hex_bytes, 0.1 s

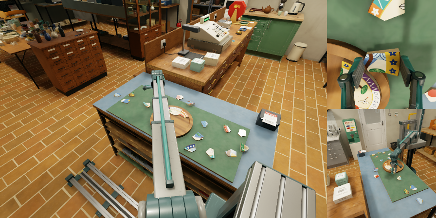R -43 732 872, 0 100 0, 12 0 99, 60. Base. Camera 1601, 0 68 74, 100 0 0

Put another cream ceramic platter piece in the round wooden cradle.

80975C8018087FF62A757800800800
